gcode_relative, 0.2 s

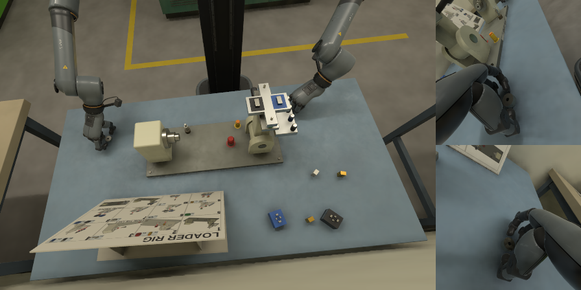R 479 -517 1, 0 0 -100, 89 -46 0, 22, tips 17 20 108, 26 73 109, 6 44 75, -13 40 67. L 424 242 2, 0 0 -100, -42 91 0, 22, tips 17 -20 107, 26 -73 109, 6 -44 75, -13 -40 67. Base. Camera 881 -76 752, -40 -1 -92, 10 99 -5

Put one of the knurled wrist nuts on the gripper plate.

T1 G91 G1 X0.0 Y-0.1 Z-1.0
T2 G91 G1 X0.0 Y0.0 Z-0.6 A0.0 B0.0 C0.0 S21.8
